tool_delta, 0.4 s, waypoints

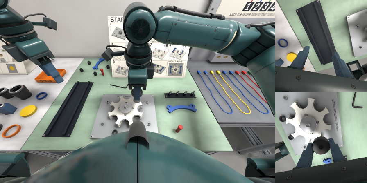R -1 265 230, -1 100 0, 1 0 100, 38. L -290 216 263, 0 100 -1, 83 0 -56, 57. Base. Head 0 49. Camera 376, 0 75 66, 100 0 0

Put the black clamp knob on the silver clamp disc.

R544474514500500480492 L500500500 B500500500 E499500
